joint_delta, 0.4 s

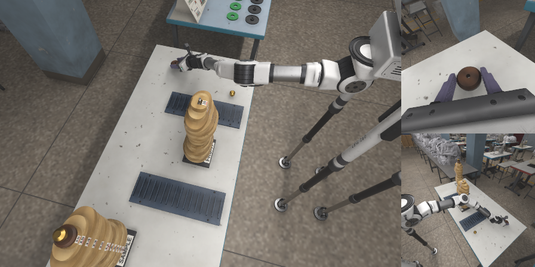R joints -7 82 125 59 -18 -26 78, 989 -259 50, 79 -29 -54, -34 -94 0, 53. Torso joints 676. Base. Camera 604 687 1057, 11 -47 -88, -97 -25 1

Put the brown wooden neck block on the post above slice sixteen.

R407589488703481396488490 B500500500
